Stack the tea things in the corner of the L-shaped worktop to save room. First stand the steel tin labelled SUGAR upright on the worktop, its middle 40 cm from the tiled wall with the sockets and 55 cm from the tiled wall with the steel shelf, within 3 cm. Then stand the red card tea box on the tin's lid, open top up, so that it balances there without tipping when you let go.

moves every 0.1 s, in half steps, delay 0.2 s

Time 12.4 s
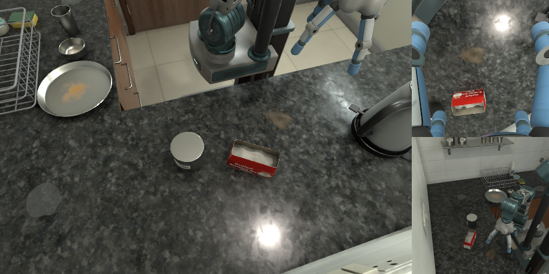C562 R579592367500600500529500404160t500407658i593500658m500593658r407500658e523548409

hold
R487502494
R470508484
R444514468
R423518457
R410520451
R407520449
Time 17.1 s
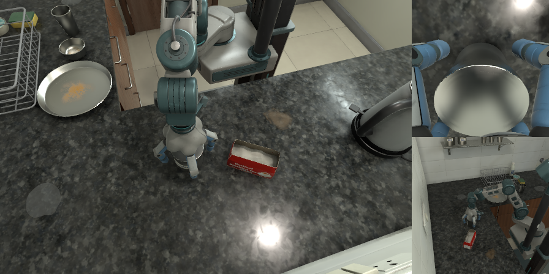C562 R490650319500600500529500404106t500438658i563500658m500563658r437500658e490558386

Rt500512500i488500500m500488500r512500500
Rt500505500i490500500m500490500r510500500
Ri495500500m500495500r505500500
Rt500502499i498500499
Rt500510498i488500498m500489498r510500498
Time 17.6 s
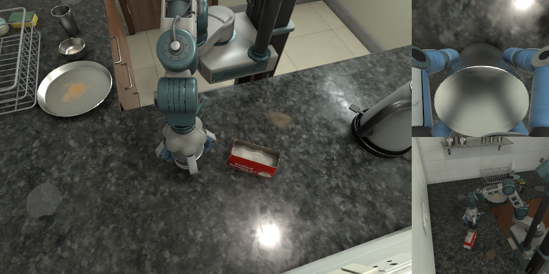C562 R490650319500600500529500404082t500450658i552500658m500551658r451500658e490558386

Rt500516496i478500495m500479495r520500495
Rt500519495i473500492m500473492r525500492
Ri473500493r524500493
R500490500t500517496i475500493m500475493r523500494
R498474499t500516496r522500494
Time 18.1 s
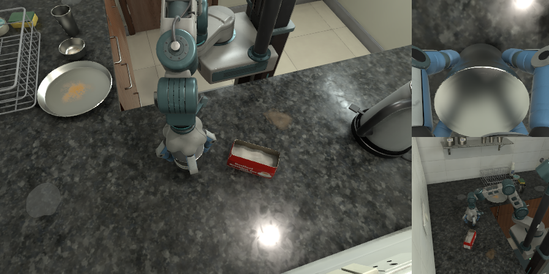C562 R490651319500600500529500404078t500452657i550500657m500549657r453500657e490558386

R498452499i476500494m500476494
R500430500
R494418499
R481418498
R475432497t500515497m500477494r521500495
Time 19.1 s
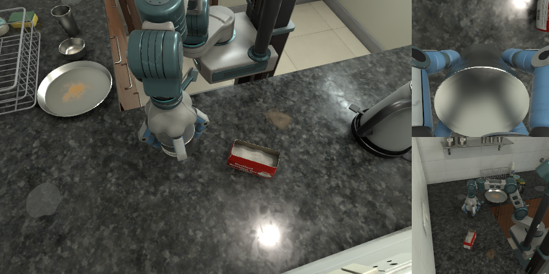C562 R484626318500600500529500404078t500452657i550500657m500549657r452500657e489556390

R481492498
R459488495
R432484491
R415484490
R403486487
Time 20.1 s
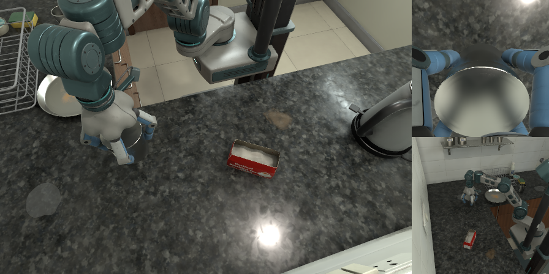C562 R449621313500600501529500404078t500452657i550500657m500549657r452500657e473566380

R425556491
R442576492
R463586494
R479584497
R494566499
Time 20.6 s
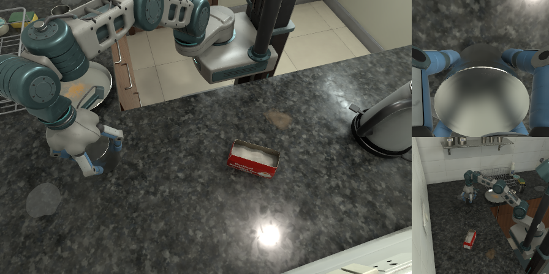C562 R432635311500600501529500404078t500452657i550500657m500549657r452500657e464575375

R500548500
R500532500m501478494r520499495
R502520501m501478494r520499495
R503508499i477499495m501477494r520499495
Ri477499494m501478494r520499495
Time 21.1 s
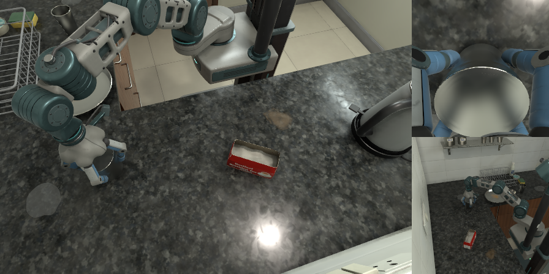C562 R430651311500600500529500404078t500452657i550500657m500549657r452500657e461578375

R502502501i477499494m501477494r521499494
Ri477499494m501477494r521499494
Ri477499494m501477494r521499494
Rt500511498i483499496m501483496r516499496
Rt500504499i494500499m500494499r505500499
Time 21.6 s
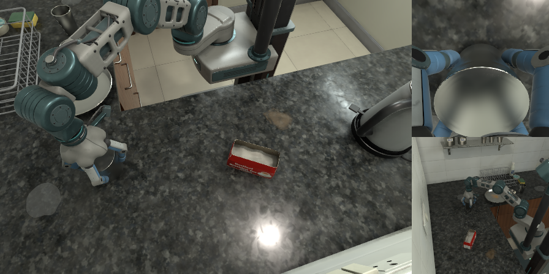C562 R430651311500600500529500404078t500452657i550500657m500549657r452500657e462578375

R500500500t500499500i501500500m500501500r499500500
Rt500497500i503500500m500503500r497500500
Rt500495500i505500500m500505500r495500500
Rt500483500i517500500m500517500r482500500
R500496500t500472500i527500500m500527500r472500500
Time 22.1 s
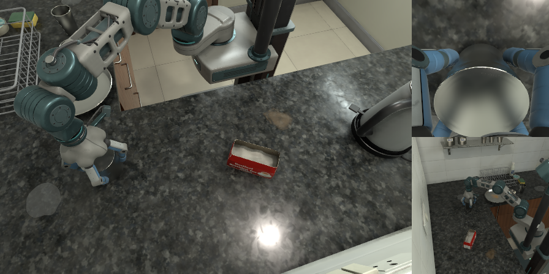C562 R430651311500600500529500404085t500449657i553500657m500552657r449500657e462578375

R500482500t500466500i534500500m500534500r465500500
R500462500t500476501i527500500m500525501r475500501
R502434501i517500499m500518499r482500499
R504412502t500493499m500508499r491500499
R523404504t500496499e523482497
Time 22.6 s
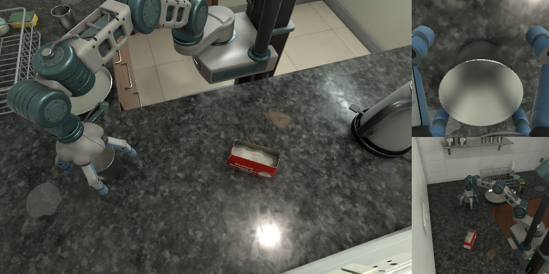C562 R430643311500600500529500404160t500410658i591500658m500590658r411500658e462577375

R549410504500498500500e545462503
R579436505497496501500
R600464507497496501500e567436532
R609484512497496501500
R615494508497494501500
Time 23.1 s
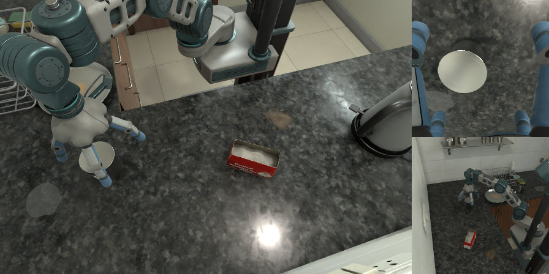C562 R442624312499600498531499405160t500406657i593500657m500593658r406500657e470569377

R613498507498494499500
R610498508498494499500
R610500510498494499500
R611502510496494500500
R610500510496494498500
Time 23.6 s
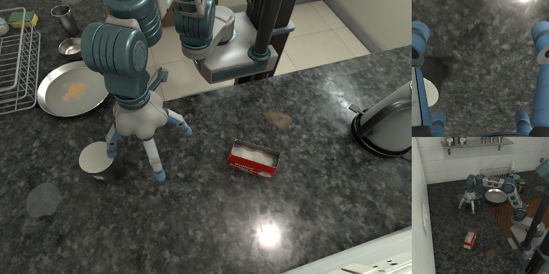C562 R476623314498600495536496407160t500406657i593500657m500593658r406500657e489555388

R612498509496494498500
R612500509496494498500
R610502508496494498500
R610504508496494498500e549494509
R610510508497494497500
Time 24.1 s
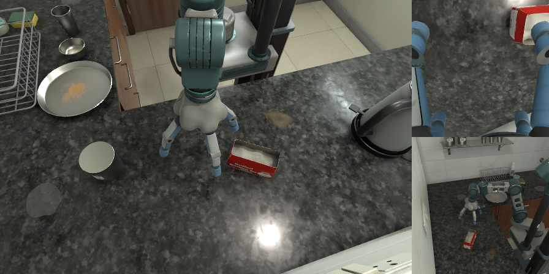C562 R506623316499600491541492409160t500406657i593500657m500593658r406500657e501551394

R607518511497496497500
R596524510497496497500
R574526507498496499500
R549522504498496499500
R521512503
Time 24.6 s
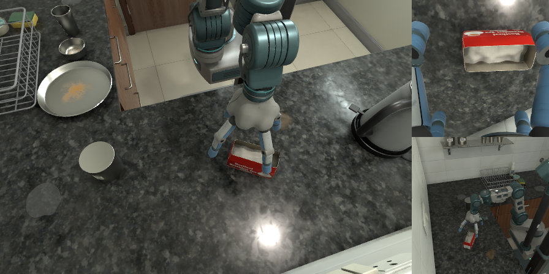C562 R532628319501599489544489411160t500406657i593500657m500593658r406500657e512551395

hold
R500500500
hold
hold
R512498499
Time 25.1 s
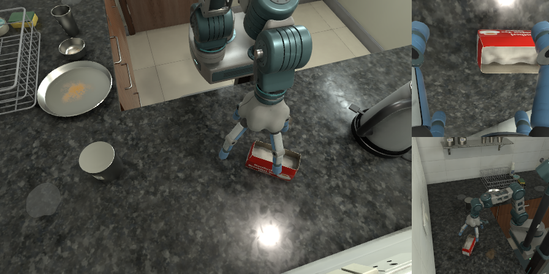C562 R535630319502599488545488411160t500406657i593500657m500593658r406500657e513551394

R525498498501502498500
R543500497
R553500495501502498500
R550500496
R536500498500502500500
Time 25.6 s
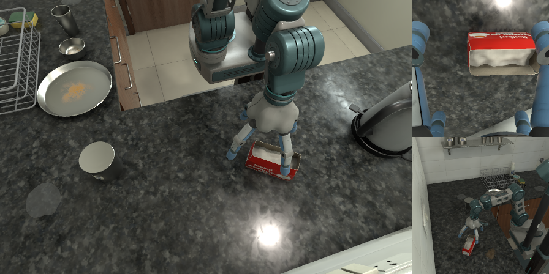C562 R543630318503599488544488411160t500406657i593500657m500593658r406500657e517552392

R518500499498502499500
hold
R500500500
hold
Rt500503500i496500500m500497500r504500500
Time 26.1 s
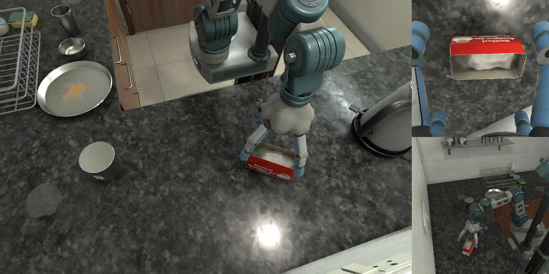C562 R548630318503599488542488410160t500406657i593500657m500593658r406500657e520552391

R505514494t500506500i495500500m500495500r506500500
R513534486i495500500
R517554481t500504501i495500502m500495502r506500502
R514566484501500498500t500501500i499500500m500499500r501500500
R509568491
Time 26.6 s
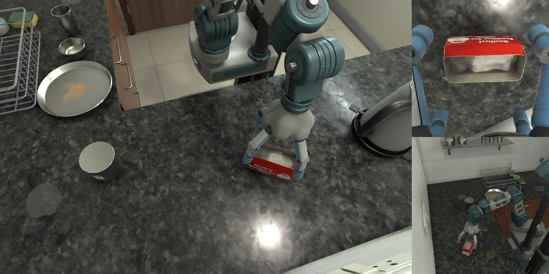C562 R550636315503599488543488410156t500412658i588500658m500588658r413500658e522554388

R502566496
R500554500
R499538502
R499520502
hold
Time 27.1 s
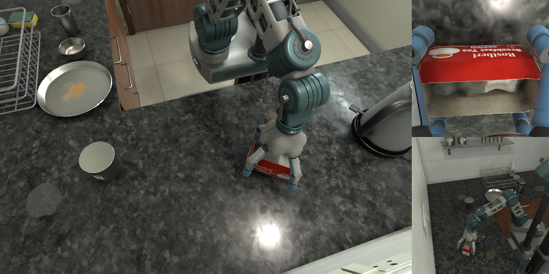C562 R552652314503599489542488410156t500413657i588500658m500588658r413500658e524558382

R500500500
hold
Rt500504500i497500500m500497500r504500500
Rt500512500i488500500m500489500r512500500
Rt500512500m500489500r512500500
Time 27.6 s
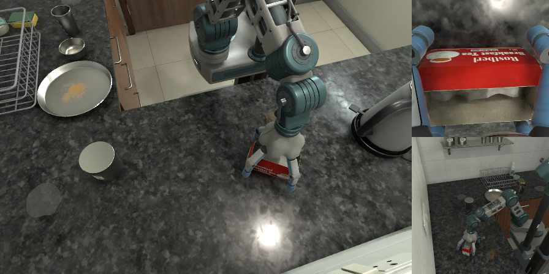C562 R552653314504599488542488410154t500414658i587500658m500587658r413500658e524558382

Rt500511500i489500500m500490500r511500500
Rt500511500i489500500m500490500r511500500
Rt500512500i489500500m500490500r511500500
Rt500511500i489500500m500490500r511500500
Rt500506500i489500500m500490500r511500500
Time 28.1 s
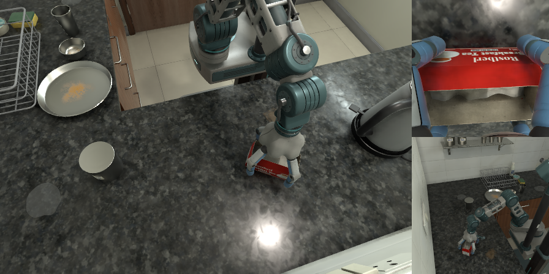C562 R552653314504599488542488410119t500433658i570500658m500571658r431500658e524558382

Rt500497500i489500500m500490500r511500500
R500500500i489500500m500489500r512500500
Ri502500500m500489500r511500500
R500488500m500489500r499500500
R499470502t500504500i494500499m500497499r503500499
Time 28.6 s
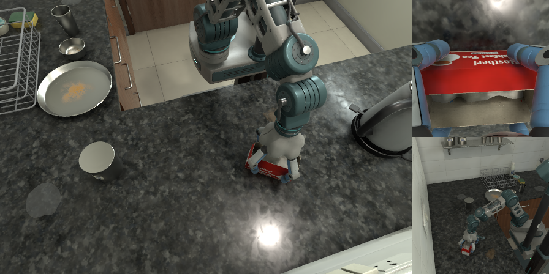C562 R552653314504599488542488410105t500434658i559500658m500557658r445500658e524558382

R499446502t500509500i485500499m500494499r507500499
R497426501t500512500i481500498m500490498r514500498
R489414500500504500500m500489498
R480414500i483500498m500489498
R476432500500506500500t500506499
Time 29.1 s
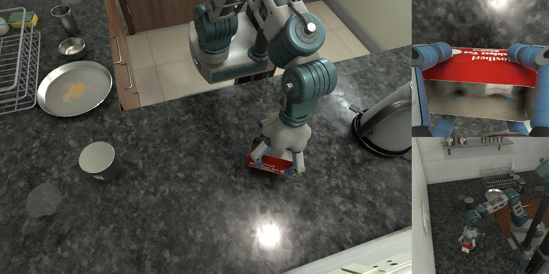C562 R551638314504599488541488410096t500439658i559500658m500554658r448500658e522555386

R476454500
R483476499502504501500
hold
hold
hold
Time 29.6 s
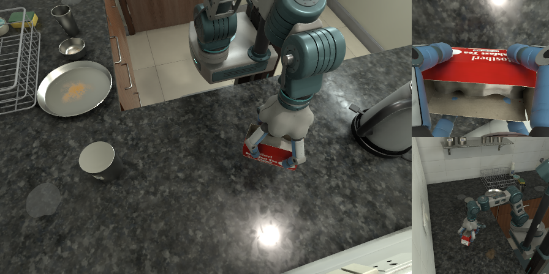C562 R546627314503599489538488408095t500439657i558500658m500554657r448500658e519554389

R478492501499504502500
R452484498500508500500
R424480499500514500500
R405478497500518500500
R394480496500520500500i484501498r512501498
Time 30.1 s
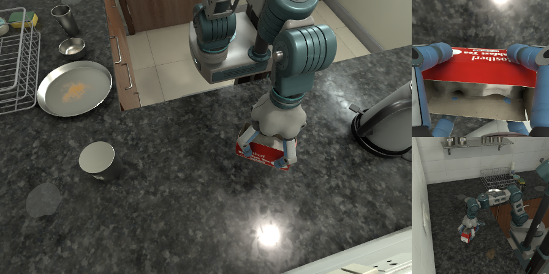C562 R537624313502599488533488406095t500439657i558500658m500554657r448500658e515553390

R391486495500522500500i484501498r512501498
R389492494500522500500i484502498r512501498
R389492494500522500500i484502498r512502498
R388496496500522500500i484502498r512502498
R388500496500522500500i484502498r512502498
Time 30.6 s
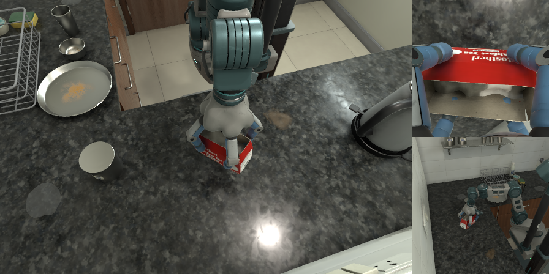C562 R507621312500599488513488402095t500439657i558500658m500554657r448500657e503552392

R389502494499522502500i484502498r512502498
R389500494499522502500i484502498r512502498
R391498495500520500500i484502498r512502498
R389498494500520500500i484502498r512502498
R389500494499520502500i484502498r512502498
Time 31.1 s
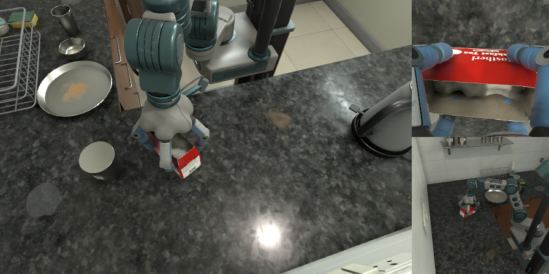C562 R477621310498599488493488401095t500439657i558500658m500554657r448500657e491555389

R390500497499520502500t500505500i484503498r512503498
R390500497500518500500i484503498r512503498
R391502495500518500500i484503498r512503498
R393510494499518502500i484503498r512503498
R401518495499516502500i484503498r512503498
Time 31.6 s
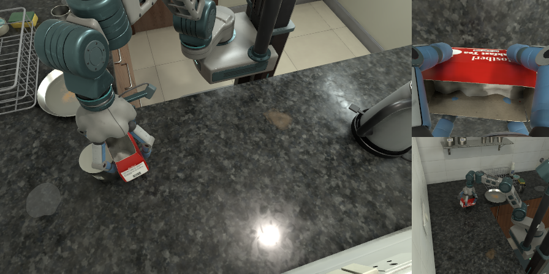C562 R447622309496599490476489404095t500439657i558500658m500554657r448500657e477562382

R426526498497510501500i484503498r512503498
R454532499497506501500i484503498r512503498
R480528500i484503498r511503498
R495528496i485503498r510503498
R497522497i485503498m500490499r510503498
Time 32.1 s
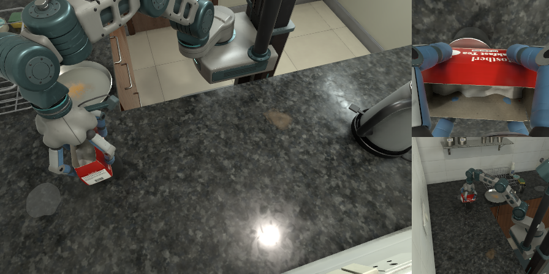C562 R430627308494599490467489406095t500439657i558500657m500553657r449500657e468569378

R497514501500500500500i485503498r509503498
Ri485503499r509503499
Ri485503498m500488498r509503499
R497514501t500505500i487503499m500490499r508503499
R497512501t500502500i495501500m500496500r503501500
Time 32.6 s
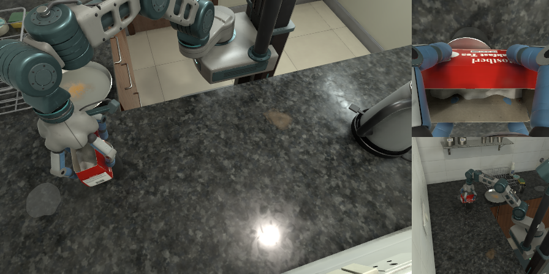C562 R431629307494599490468489406096t500439657i558500657m500554657r449500656e468570377

Rt500499500i501500500m500501500r499500500
R497510503t500497500i503500500m500503500r497500500
R497508503t500495500i504500500m500504500r496500500
Rt500486500i513500500m500518499r480500500
Rt500473499i528500499m500531499r465500499
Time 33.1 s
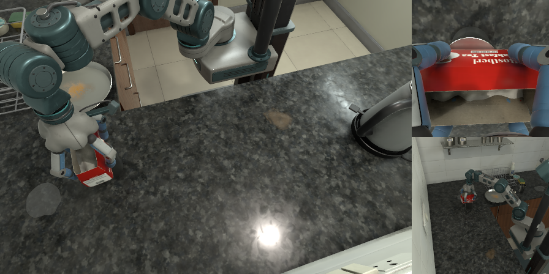C562 R430630308494599490467489406103t500435657i561500657m500557658r446500656e468570378

R501486498t500476500i533500499m500534499r462500500
R501470498t500487501i522500500m500523500r475500500
R500446500t500494501r489500500
R502426501t500498500r498500500
R511416516
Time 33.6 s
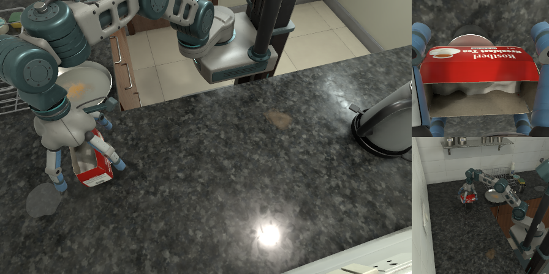C562 R430624308494599489468488406160t500408658i594500657m500593657r406500657e467570377

R521416536500500500500
R530426560
R540442577
R546456582
R545464580
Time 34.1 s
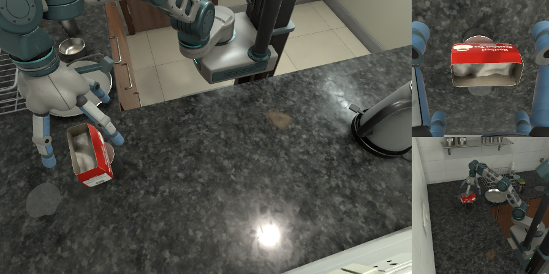C562 R436604319494599489467487406160t500407657i594500657m500594658r406500657e473560387

R535472564
R524480544
R514490522
hold
R502500501
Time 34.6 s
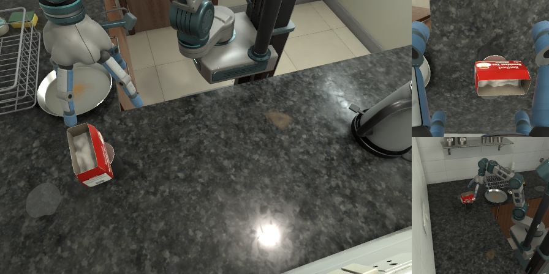C562 R444597334494599489467487406160t500407657i594500657m500594658r406500657e481551402

hold
hold
hold
hold
hold
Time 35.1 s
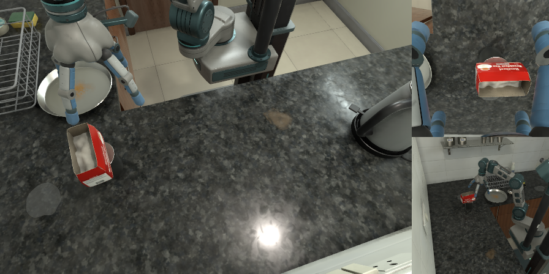C562 R444597334494599489467488406160t500407657i594500657m500594658r406500657e481551402

R499500502
hold
hold
hold
hold
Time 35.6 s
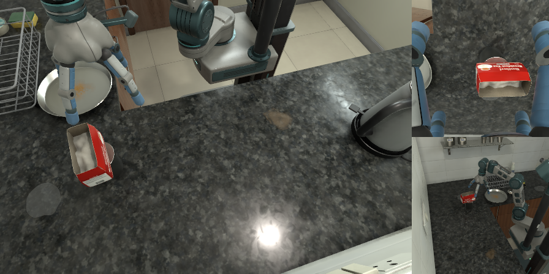C562 R444597334494599489467488406160t500407657i594500657m500594658r406500657e481551402

hold
hold
hold
hold
R500500500
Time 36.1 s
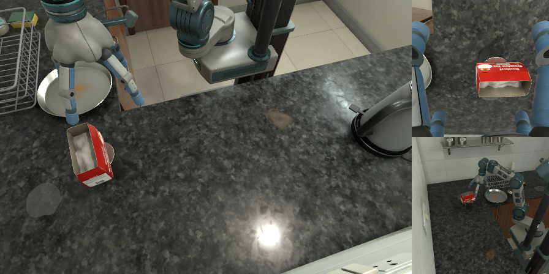C562 R444597334494599489467488406160t500407657i594500657m500594658r406500657e481551402

done
